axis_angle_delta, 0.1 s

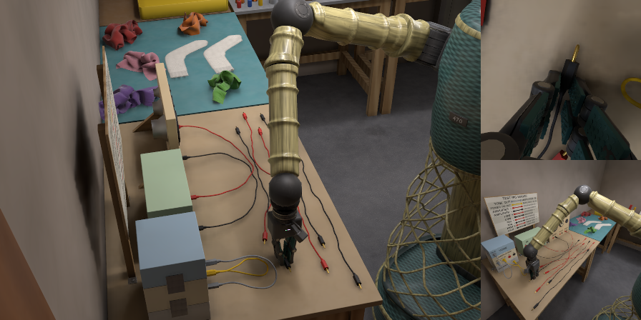R 797 -75 18, 0 0 -100, 94 -35 0, 13. Base. Camera 1555 804 1193, -47 -66 -59, -80 60 -3

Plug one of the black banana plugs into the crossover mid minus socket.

position: 0.0 -0.1 0.3; rotation: -0.85 -0.30 -0.44 0.2; gripper: 0.0
base: 0.0 0.0 0.0
